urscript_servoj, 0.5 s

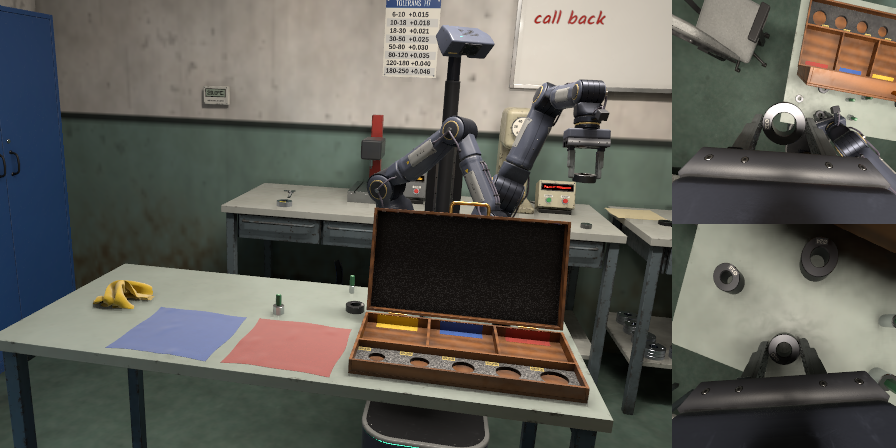R joints -66 70 -22 93 6 22 21, 383 180 37, 23 12 -97, 47 -88 0, 43. L joints -1 -4 -8 87 -20 80 -3, 402 372 423, 26 2 -97, 9 -100 0, 60. Torso joints 595. Base. Camera 2012 -10 636, -95 -18 -24, -19 98 3
servoj([-1.1463, 1.2196, -0.3814, 1.6268, 0.1094, 0.3856, 0.3689]) # right
rq_move(155) # right
servoj([-0.0249, -0.0763, -0.1354, 1.5134, -0.3446, 1.3936, -0.0580]) # left
rq_move(117) # left
set_torso([0.595])
set_base([0.000, 0.000, 0.0000])

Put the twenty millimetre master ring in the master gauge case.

servoj([-1.2048, 1.0166, -0.4309, 1.6857, 0.0813, 0.5363, 0.3734]) # right
rq_move(178) # right
servoj([-0.0255, -0.0775, -0.1346, 1.5124, -0.3451, 1.3951, -0.0575]) # left
rq_move(140) # left
set_base([0.000, 0.000, 0.0003])
